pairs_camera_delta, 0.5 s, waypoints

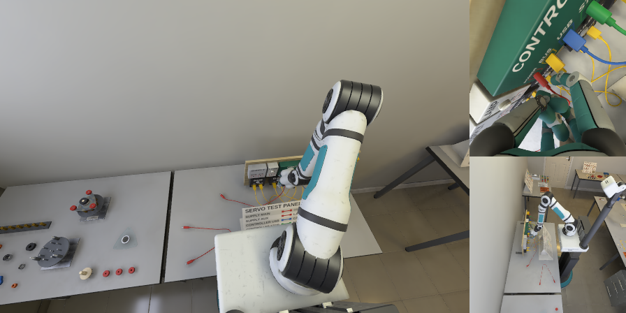R 273 123 1028, -4 15 99, -17 97 -15, 27, tips 0 32 87, 20 -6 147, -8 -8 125, -13 16 146, 18 4 102. Base. Camera 1875, 0 -60 -80

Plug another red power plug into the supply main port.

position x=-35 y=-10 z=-41 rotation rx=+0.0 ry=-1.7 rz=-0.6 grip=+4 thumb thumb_x=+0 thumb_y=-4 thumb_z=+13 index index_x=-1 index_y=+0 index_z=+0 middle middle_x=-5 middle_y=-10 middle_z=-16 ring ring_x=+0 ring_y=+0 ring_z=+0 little little_x=+2 little_y=+3 little_z=-9 | base forward=+0 left=+0 turn_left=+0.0
